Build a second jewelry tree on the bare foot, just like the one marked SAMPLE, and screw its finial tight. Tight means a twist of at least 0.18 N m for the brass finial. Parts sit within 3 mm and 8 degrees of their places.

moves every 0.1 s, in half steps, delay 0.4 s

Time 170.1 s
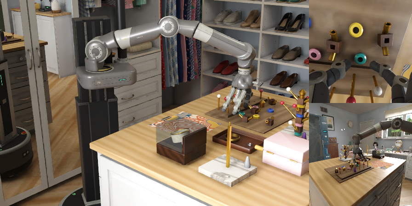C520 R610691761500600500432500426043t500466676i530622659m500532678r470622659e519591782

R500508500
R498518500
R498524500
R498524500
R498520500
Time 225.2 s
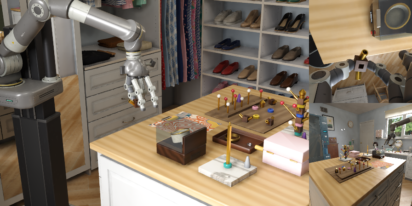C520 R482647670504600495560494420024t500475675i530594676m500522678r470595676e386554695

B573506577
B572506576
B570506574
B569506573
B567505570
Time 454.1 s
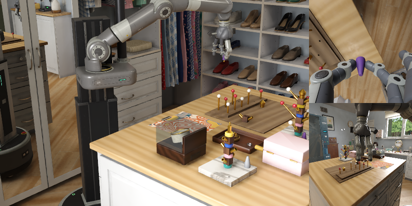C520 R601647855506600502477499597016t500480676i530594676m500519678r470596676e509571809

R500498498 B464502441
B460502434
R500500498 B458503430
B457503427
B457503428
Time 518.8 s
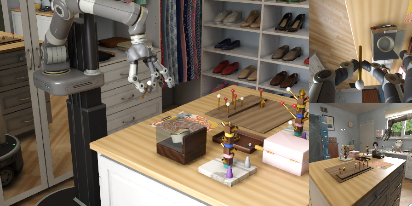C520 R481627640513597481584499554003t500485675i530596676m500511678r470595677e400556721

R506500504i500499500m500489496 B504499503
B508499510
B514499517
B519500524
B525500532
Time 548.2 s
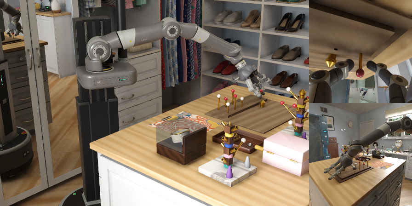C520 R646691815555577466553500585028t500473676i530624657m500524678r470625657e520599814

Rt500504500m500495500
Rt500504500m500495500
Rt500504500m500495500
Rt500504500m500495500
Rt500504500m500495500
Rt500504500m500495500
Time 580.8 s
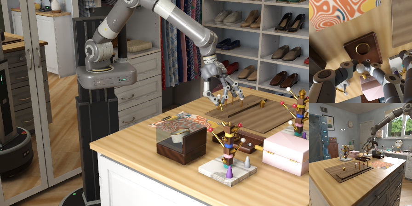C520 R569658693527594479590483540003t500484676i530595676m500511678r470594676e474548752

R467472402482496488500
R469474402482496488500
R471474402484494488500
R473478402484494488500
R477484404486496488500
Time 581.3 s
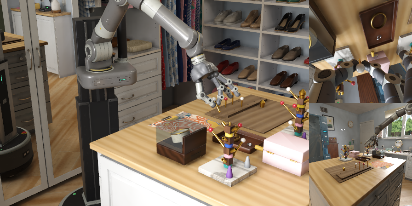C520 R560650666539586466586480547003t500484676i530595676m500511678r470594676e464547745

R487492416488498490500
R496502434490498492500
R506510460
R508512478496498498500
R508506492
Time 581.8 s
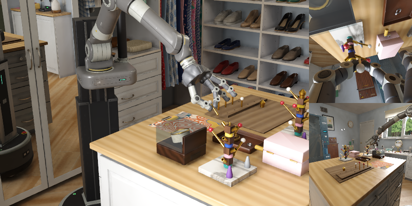C520 R554644640549576457581478554003t500484676i530595676m500511678r470594676e456552733

hold
hold
hold
R500502500
R502502498502500498500
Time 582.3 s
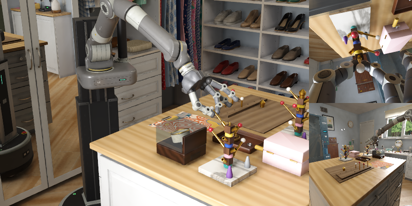C520 R556646633551574456580478556003t500484676i530595676m500511678r470594676e456557729

R502502496
R502502496
R504504496
R504504496
R502504496
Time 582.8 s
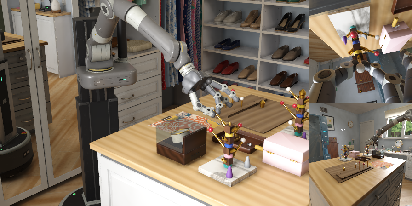C520 R556647633552573456580477555003t500484676i530595676m500511678r470594676e456557728

R502504496
hold
hold
hold
hold
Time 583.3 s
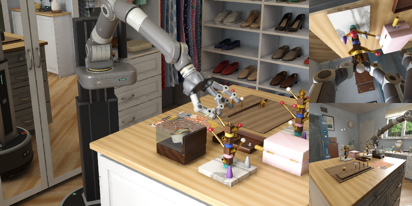C520 R557648632552573456580477555003t500484676i530595676m500511678r470594676e457559727

hold
R504504496
R508508492502498500500
R510512490
R508512488502498498500
R506508490
R504506492
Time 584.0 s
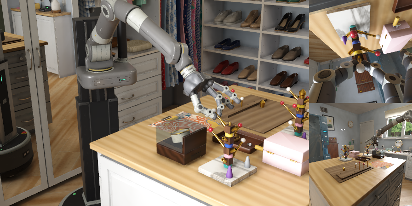C520 R558649631552574457580477556003t500484676i530595676m500511678r470594676e457561726

hold
hold
hold
hold
Rt500505498m500493497
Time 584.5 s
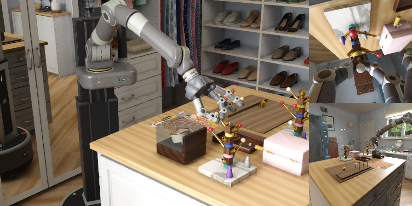C520 R559651629553574458579475556003t500485676i530595676m500511678r470594676e458564723

Rt500502499m500498499
Rt500499500m500501500
Rt500497500m500502500
Rt500496500m500503500
Rt500495500m500504500
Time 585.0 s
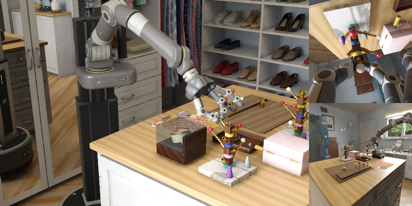C520 R559651629553574458579475556003t500485675i530595676m500511678r470594676e458564723

Rt500490500i500514492m500511500r500514493
Rt500492500i500517491r500517491
Ri500520488r500521488
Ri500516489r500515490
Ri500513490r500512492
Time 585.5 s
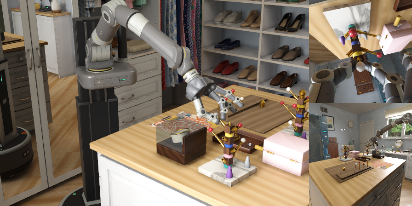C520 R560651629553574458579475556012t500480676i530595676m500515678r470594676e458564723

Rr500509493
Ri500505495r500506495
Rr500503497
Ri500502498r500505496
R498498502r500503497
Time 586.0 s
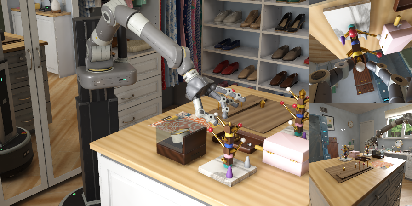C520 R560651629553574458579475556027t500473676i530621660m500524678r470620661e458564723

R492490508r500504496
R486482516r500501499
R482480524502504502500
R480480532504508504500
R478480548506510506500
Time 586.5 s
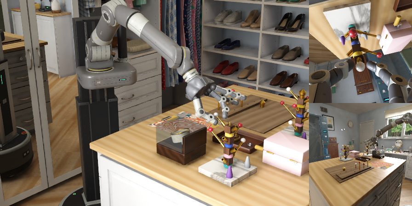C520 R559650629553574458579475556027t500473676i530625656m500524678r470623658e457563724

R472480562506514506500
R469482580508520508500
R471486594510524510500e531440598
R477492602510526510500
R481496602510526510500
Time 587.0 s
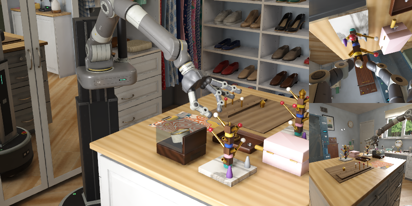C520 R553645639548576457583476550028t500473676i530625656m500524678r470625657e456551735

R485500602510526512500
R493504604512528514500
R501508606512528514500
R505512606512528512500
R507514604510528512500
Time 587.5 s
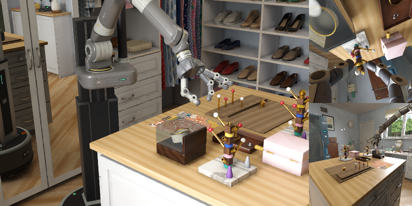C520 R546643665533583454593479529028t500473676i530625656m500524678r470625657e463538760

R511514604510528512500
R519518604512528512500
R523520602512526512500
R525522600510524512500
R529522600510524510500
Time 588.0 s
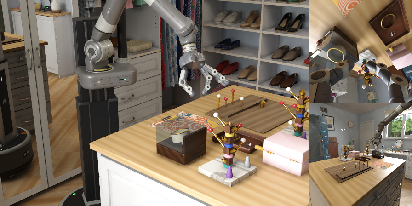C520 R546645693513589457599487501028t500473676i530625656m500524678r470625657e468535775

R533524600508522508500
R537524596508516506500
R537526594506508504500
R539526592
R543526592
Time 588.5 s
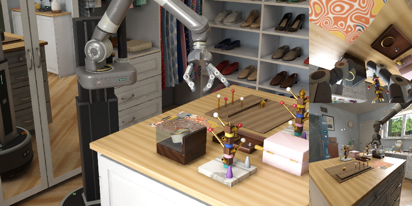C520 R552651722495593465597497477028t500473676i530625656m500524678r470625657e478539782

R547530590500500500500
R551530586
R551532584
R553532580
R554532574
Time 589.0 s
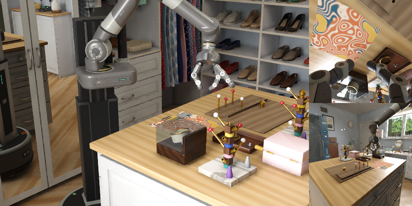C520 R564658748490594468596500471028t500473676i530625656m500524678r470625657e488545790

R550530560
R540528544
R522522524
R508518510
R500510502
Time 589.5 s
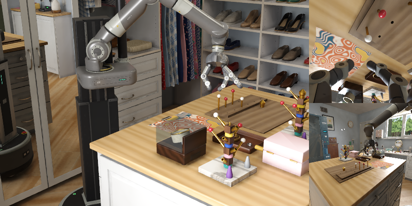C520 R578667770490594467596500471028t500473676i530625656m500524678r470625657e499556797

hold
hold
hold
hold
R500514498
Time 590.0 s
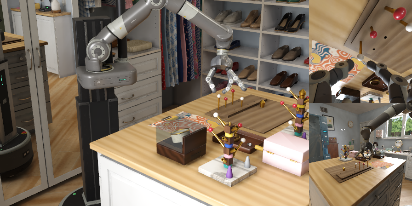C520 R583672775490594468596500471028t500473676i530625656m500524678r470625657e502559799

R498530498
R498540498
R500542498
R500536500
R500524500
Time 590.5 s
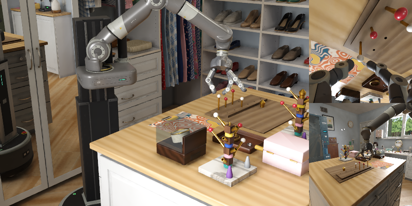C520 R582675774490594468596500471028t500473676i530625656m500524678r470625657e503561799

hold
R498502500
hold
Rt500504500m500495500
hold
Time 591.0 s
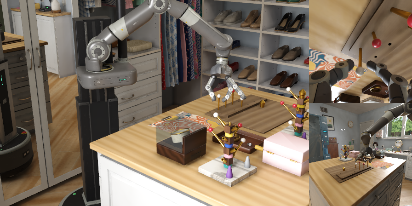C520 R582683774490594468596500471028t500473676i530625656m500524678r470625657e506564799

Rt500504500m500495500
Rt500504500m500494500
R500500500t500504500m500495500
Rt500504500m500494500
Rt500504501m500494500
Rt500504501m500494500
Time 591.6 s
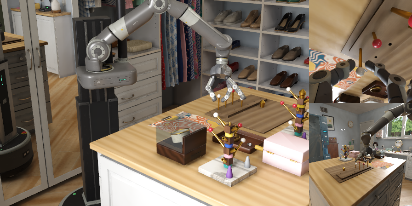C520 R582683774491594468596500471018t500477676i530625656m500519678r470625657e506564799

Rt500505500m500494500
Rt500506500m500494500
Rt500503499i500499501m500496498
Rt500505498i500495504m500492496r500496504
Rt500507496i500493506m500487493r500493506
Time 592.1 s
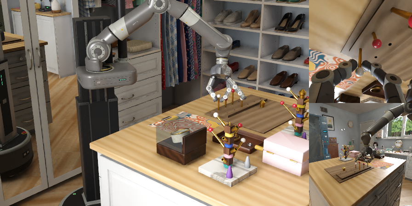C520 R582683774491594468596500471005t500482676i530625656m500511679r470625657e506564799

Ri500493506r500493506
R500498500t500508496i500492506m500487494r500492506
R500488500i500492506r500492506
R500476500t500508497i500492506r500492506
R498466500i500492505r500492505
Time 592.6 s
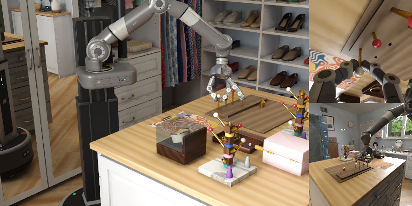C520 R582683774491594468596500471003t500484676i530619661m500510678r470619662e506564799

R498464500i500492505r500492505
R500476500i500492505r500493504
Ri500492505r500492504
Ri500492504
Rr500494503
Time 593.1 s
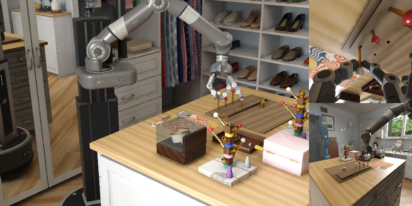C520 R582677774491594468596500471002t500484676i530607670m500510678r470607670e504561799

R498498502i500496502r500494503
R500488510502504500500i500496501
R502474522504510498500
R504460544508518496500
R504450566510526494500
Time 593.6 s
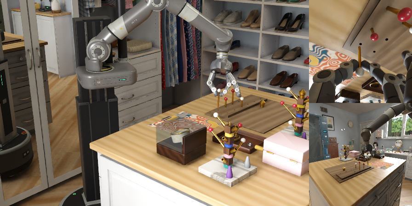C520 R582676774491594468596500471002t500484676i530598675m500510678r470599674e504561799

R506446578512532494500
R505446582514534494500
R507446580514534492500
R506448578514534492500
R506450578516532492500
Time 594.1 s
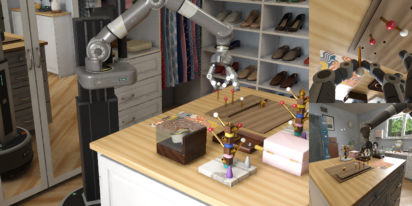C520 R583665788489597477588499453002t500484676i530594676m500510678r470595676e501558801

R506452578516532494500e484488518
R506452576516534494500
R504452578516534492500
R504450576514534492500
R504450578514534492500
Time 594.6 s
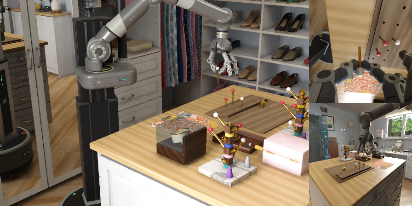C520 R585652809492599492571500429002t500484676i530594676m500510678r470595676e497554806

R505450582516534492500
R505448584516532492500
R504450578512528494500
R504456568510524494500
R504470548508518496500
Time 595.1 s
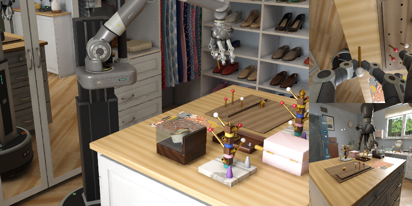C520 R586638831499600508544508411002t500484676i530594676m500510678r470595676e491549810

R502482528506510498500
R502492512504504498500
hold
hold
hold
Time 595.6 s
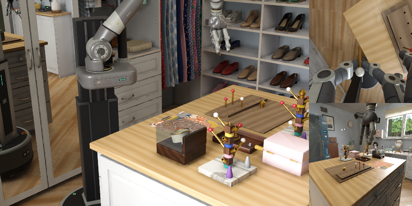C520 R588627849506598516523515404002t500484676i530594676m500510678r470595676e488548814

B498500497
R498498500 B492500487
B484500474
R498498500 B477501461
B470501449
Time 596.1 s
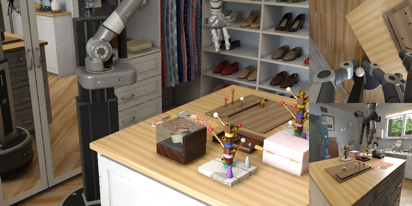C520 R588627849507598518522516404002t500484676i530594676m500510678r470595676e488547814

R500500496 B464502441
B460502433
R500500498 B457503429
B456503427
B457503428
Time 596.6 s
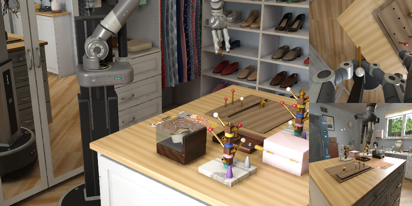C520 R589627833510598516504516401002t500484676i530594676m500510678r470595676e484547817

B459503432
B463502439
B468502448
R500498502 B474501458
B482501471
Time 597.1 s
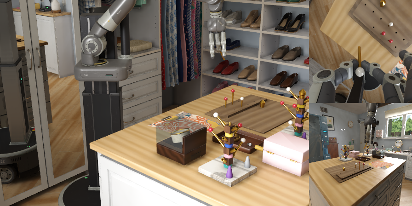C520 R584627810514598513477516404002t500484676i530594676m500510678r470595676e479547823

R500500502 B490501484
R500500502 B499501492
B509500489
B519500477
R496500490 B529500464
